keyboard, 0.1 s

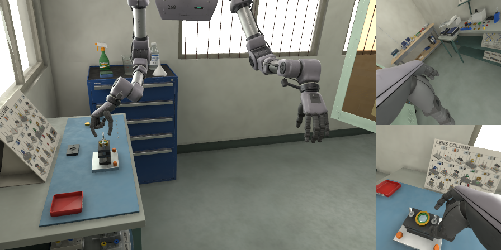R -355 569 1156, 14 91 -40, -98 7 -19, 26, tips 15 18 124, 23 74 126, 5 44 74, -11 40 66, -27 38 59. L 421 434 937, 0 100 0, 0 0 100, 96, tips 15 12 123, 26 -105 124, 5 -106 125, -16 -106 122, -40 -102 103. Base. Camera 703, 1 41 91, 100 -3 0

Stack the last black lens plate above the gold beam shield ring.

R> a13 r4 w6 i3 e1 j1 x1
